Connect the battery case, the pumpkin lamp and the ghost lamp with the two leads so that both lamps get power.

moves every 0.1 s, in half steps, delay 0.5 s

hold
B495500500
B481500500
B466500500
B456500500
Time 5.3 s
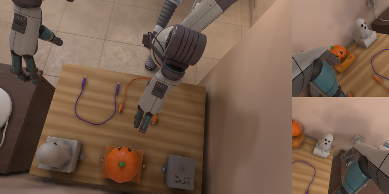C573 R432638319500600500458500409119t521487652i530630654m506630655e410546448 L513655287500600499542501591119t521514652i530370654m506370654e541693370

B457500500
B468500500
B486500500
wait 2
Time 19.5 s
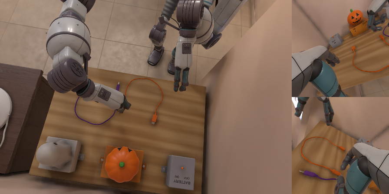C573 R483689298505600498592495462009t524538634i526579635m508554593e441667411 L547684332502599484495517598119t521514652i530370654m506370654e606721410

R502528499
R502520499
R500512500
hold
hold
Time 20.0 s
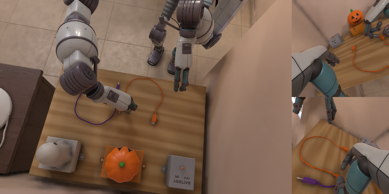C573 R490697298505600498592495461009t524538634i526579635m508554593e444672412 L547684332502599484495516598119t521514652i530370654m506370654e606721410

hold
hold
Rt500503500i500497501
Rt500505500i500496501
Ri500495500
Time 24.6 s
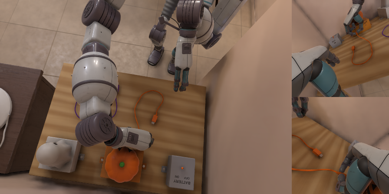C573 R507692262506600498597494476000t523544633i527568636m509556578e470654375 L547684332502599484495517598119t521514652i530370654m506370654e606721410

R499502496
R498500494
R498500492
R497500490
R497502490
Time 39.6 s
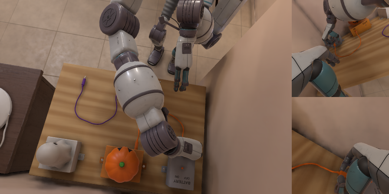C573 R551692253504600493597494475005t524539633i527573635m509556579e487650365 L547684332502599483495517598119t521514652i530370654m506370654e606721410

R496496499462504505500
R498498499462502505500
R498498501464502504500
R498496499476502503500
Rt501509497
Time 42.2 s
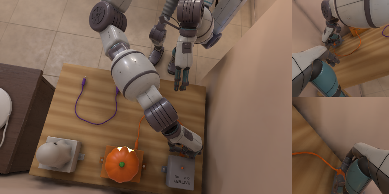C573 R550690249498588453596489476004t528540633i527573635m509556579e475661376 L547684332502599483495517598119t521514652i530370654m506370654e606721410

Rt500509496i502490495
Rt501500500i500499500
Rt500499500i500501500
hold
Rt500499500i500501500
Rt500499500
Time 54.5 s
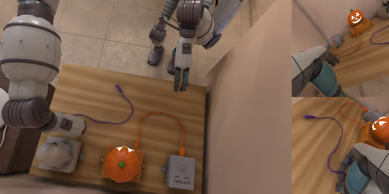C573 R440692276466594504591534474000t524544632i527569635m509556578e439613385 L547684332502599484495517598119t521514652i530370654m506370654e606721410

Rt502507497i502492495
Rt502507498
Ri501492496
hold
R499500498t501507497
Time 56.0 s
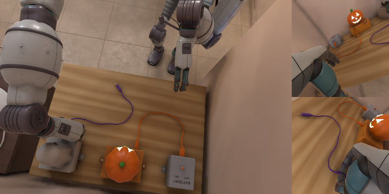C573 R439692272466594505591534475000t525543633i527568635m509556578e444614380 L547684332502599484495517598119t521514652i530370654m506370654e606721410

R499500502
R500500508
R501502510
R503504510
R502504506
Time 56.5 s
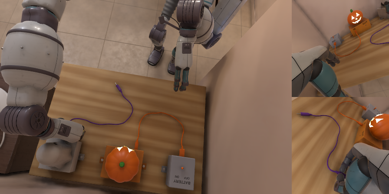C573 R439692271466594504591534475000t527543633i527568635m509556578e445614380 L547684332502599483495517598119t521514652i530370654m506370654e606721410

hold
hold
hold
R499500496
R500502492
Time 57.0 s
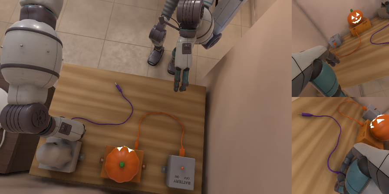C573 R439692273466594504591534475000t526543633i527568635m509556578e442614382 L547684332502599484495516599119t521514652i530370654m506370654e606721410

R501502489
R499500490
R499498490
R499498488
hold
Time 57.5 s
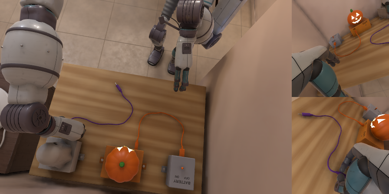C573 R439693272466594504591534475000t526543633i527568635m509556578e443614382 L547684332502599484495517598119t521514652i530370654m506370654e606721410

hold
Rt498507498
hold
hold
R500498500
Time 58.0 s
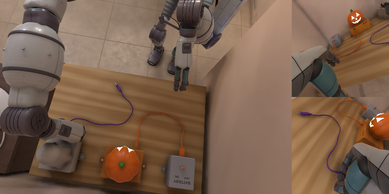C573 R439693271466594504591534475000t527543633i527568635m509556578e446615379 L547684332502599483495517598119t521514652i530370654m506370654e606721410

R500498506
R498494509
R500490508
hold
hold
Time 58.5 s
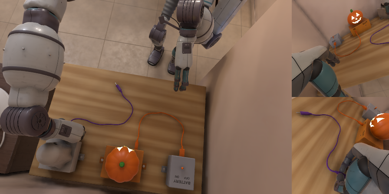C573 R439693271466594504591534475000t527543633i527568635m509556578e445615379 L547684332502599483495517598119t521514652i530370654m506370654e606721410

hold
hold
R501500498
R501498496
R500500494
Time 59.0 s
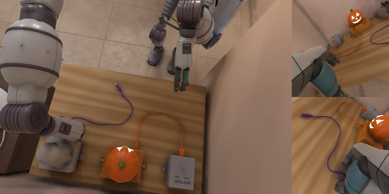C573 R439691272466594504591534475000t526543633i527569636m509556578e443614381 L547684332502599484495517598119t521514652i530370654m506370654e606721410

R500500492
R499500490
R499500490
hold
hold
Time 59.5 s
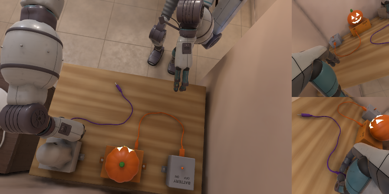C573 R439691272466594504591534475000t526543633i527569636m509556578e444614381 L547684332502599484495517598119t521514652i530370654m506370654e606721410

hold
R498498492
R497498490
Rt499506497
hold
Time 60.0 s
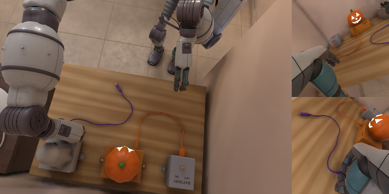C573 R439692271466594504591534475000t525543633i527569636m509556578e445614379 L547684332502599483495517598119t521514652i530370654m506370654e606721410

hold
R499498490490500501500e482490516
R499498490478496502500e455488540
R498496492472492504500
R500492494472492504500
R502492493471492502500
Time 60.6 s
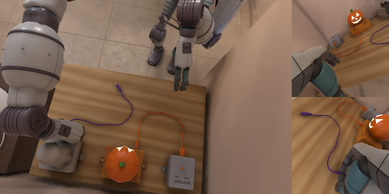C573 R439692270466594503591534476000t525543633i527569636m508556578e446615379 L547684332502599483495517598119t521514652i530370654m506370654e606721410

R501494496471492502500
R501496496469490502500
R501494496471490502500
R499496496482494501500
R499496496
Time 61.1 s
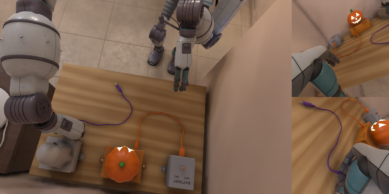C573 R439691269463591482591532476000t525543633i527569636m509556578e433614392 L547684332502599484495517598119t521514652i530370654m506370654e606721410

hold
hold
Rt500509496i502490493m500500501
Rt501515494i503485490
R498498494t501516492i504483488
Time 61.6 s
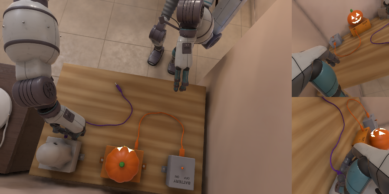C573 R439691268463584461593529475000t524542633i527569636m509556578e426616401 L547684332502599484495517598119t521514652i530370654m506370654e606721410

R498498492t501518492i503482488
R497498490
R497496488m500500499e506492490
R499498488
R499498488
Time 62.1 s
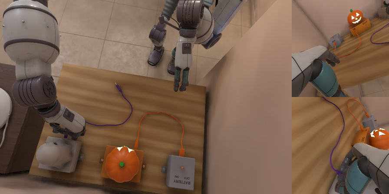C573 R439691268463584461593529475000t525543633i528569636m509556579e426616401 L547684332502599484495517598119t521514652i530370654m506370654e606721410

R499498488
R499498488
R499498488
hold
R498498494t502518491i502482489
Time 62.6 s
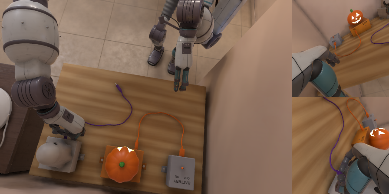C573 R439691267463584461593529476000t525543633i529569636m509556578e427616400 L547684332502599483495517598119t521514652i530370654m506370654e607721410

R500498500
hold
R502498499
hold
hold
Rt501509496i501490495
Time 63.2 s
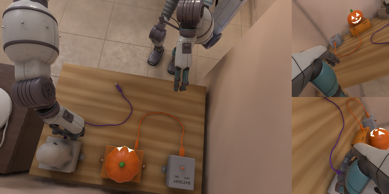C573 R439691267464584460593529476000t524543633i528569636m509556578e427616400 L547684332502599484495517598119t521514652i530370654m506370654e607721410

Rt501500500i500499500
R499498498t500499500i500501500
Rt500499500
Rt500499500i500501500
Rt500498500i500501500
Rt500494500i500506499m500500501
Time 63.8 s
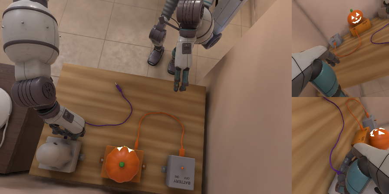C573 R439691267464584460593529476000t524543633i527569637m509556578e426616401 L547684332502599484495517598119t521514652i530370654m506370654e607721410

Rt500492500i499511498m500500503
Rm500499511
Rt500498500i499505500m500499510
Rt500501500i499501500m500500514
Rm500502512
R503500497m500502510
R504500499m500503506
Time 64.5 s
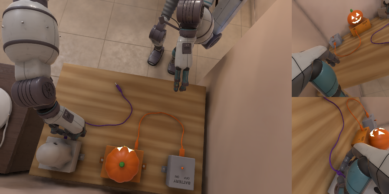C573 R439690267463584460593529476009t524537633i527576636m509555579e426616401 L547684332502599484495517598119t521514652i530370654m506370654e607721410

R507490504
R513474517m500502501
R524460533502510499500m500502500
R534458548503524497500m500501497e472454535
R542464553507540494500m500500496
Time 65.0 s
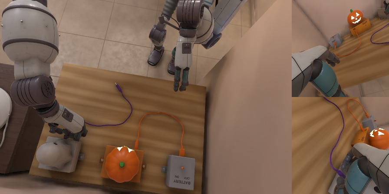C573 R439690267464584460593528476012t524535633i526581635m508554597e426616401 L547684332502599483495517598119t521514652i530370654m506370654e606721410

R543478548510554491500m500497495
R543490542511562488500m500497496
R543494542509566487500m500499498e496464507
R542494544507568488500m500500499e497468505
R542496546504568486500e497478505
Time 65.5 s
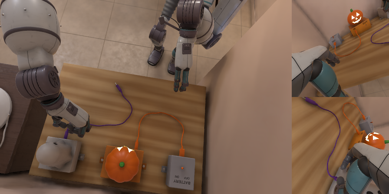C573 R444683273461585464591528469014t524535633i526581635m508557598e422610407 L547685332502599484495516599119t521514652i530370654m506370654e607721410

R543504548504568484500e497490505
R542508546502568485500e496500507
R542512546500568485500e496506507
R542514546498568484500e497510505
R542514546496568485500e497508505
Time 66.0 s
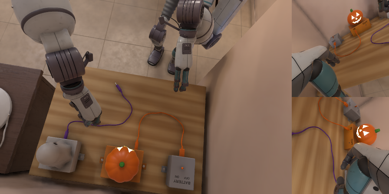C573 R454680287457590494563525427012t524535633i526581635m509555593e419599411 L547684332502599484495516599119t521514652i530370654m506370654e606721410

R543514548494568487500e499512502
R543512548495568489500e501514498
R545512550493568490500e503518495
R545514550491568490500e506520490
R543512550489568491500e506522490
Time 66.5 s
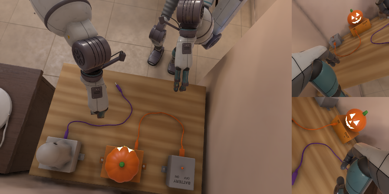C573 R467683302477596517505519402012t524535633i526581635m509555593e418600413 L547684332502599484495516599119t521514652i530370654m506370654e606721410

R543514548490566493500e508526485
R542514546490562494500e514526477
R538512539491554498500
R532512531494542500500
R521508521496528499500
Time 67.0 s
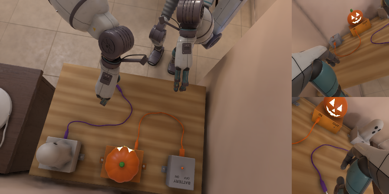C573 R478686314497598518453515413012t524535633i526581635m509555593e418604413 L547684332502599484495516599119t521514652i530370654m506370654e607721410

R509504510500514500500
R502500501
hold
hold
R494510487496500507500
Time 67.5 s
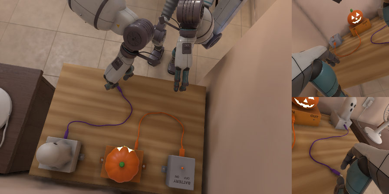C573 R489689325508599506416510446012t524535633i526581635m509555593e420610409 L547684332502599484495516598119t521514652i530370654m506370654e607721410

R487520477492500515500
R488528472490500517500e516506475
R489530474492500517500e516506475
R491532484493500512500e514510482
R496532493
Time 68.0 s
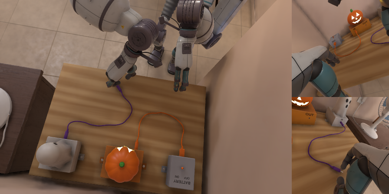C573 R490689325508600505413510452012t524535633i526581635m509555593e422612407 L547684332502599484495517598119t521514652i530370654m506370654e607721410

R498528499
R498522499
hold
R500504500
hold
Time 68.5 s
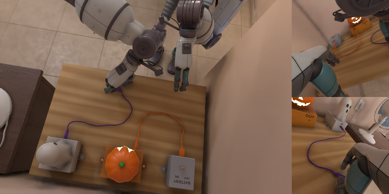C573 R487696319496600498413496451012t524535633i526581635m509555593e425614402 L547684332502599484495516598119t521514652i530370654m506370654e606721410

hold
Rt500503500i500497500
Rt500504500i500495500
hold
Ri500495500
Ri500495500
Rt500501501
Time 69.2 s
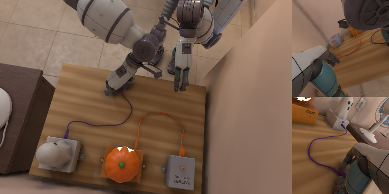C573 R486700319496600497413495451012t524536633i526581635m509555593e426616402 L547684332502599484495517598119t521514652i530370654m506370654e607721410

Rt500503501i500496501
Rt500504501i500496501
Rt500504500i500495500
Rt501500500i500499500
Rt501504497i501495497m500500498
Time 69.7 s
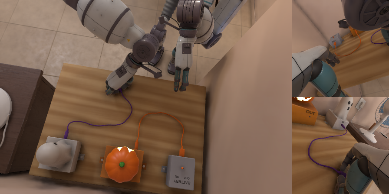C573 R486700319495600497413495451004t524540633i527573635m509555593e426616402 L547684332502599484495517598119t521514652i530370654m506370654e607721410

Rt502510495i502491495m500499496
Rt502513494i503488493
Ri502489494m500500496
Rt502513495i502488494m500500496
R500498500i501488494m500500496
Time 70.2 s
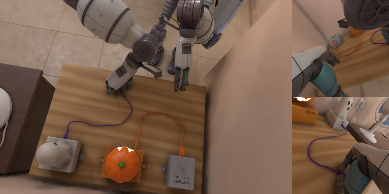C573 R486700319495600497413495451000t524542633i527570636m509555593e426616402 L547684332502599484495517598119t521514652i530370654m506370654e607721410

R500492500m500500496
R500484500m500500496
R499480498500492500500
R500480492500476500500m500500496e487474514
R498478486500460500500e479466527
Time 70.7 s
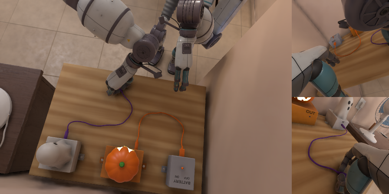C573 R486700319495600497413495451000t524544632i530569635m509554586e426616402 L547684332502599484495517598119t521514652i530370654m506370654e607721410

R500472479502446499500e472464539
R500468477502438499500m500502499e468464549
R499470475501432498500e469464552
R500474471499430498500e471472552
R500482465499430496500e478474541
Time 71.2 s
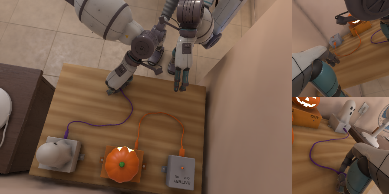C573 R486696317495600497422495438000t524544633i527569635m509554580e423611405 L547684332502599484495516599119t521514652i530370654m506370654e606721410

R502494462501432496500e487478527
R501500460501432498500e495476512
R501502460501434498500e499474502
R501500460499438498500e510462485
R502502464499442498500e514454477
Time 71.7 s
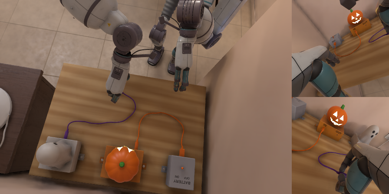C573 R486689311496600497465496407000t524544633i527569635m509556579e417604414 L547684332502599484495517598119t521514652i530370654m506370654e606721410

R503498466499448498500e519458472 Le498498501
R503504472501454498500
R501496468499458498500
R503506472501456498500e505556482
R502504470500454500500e504588484
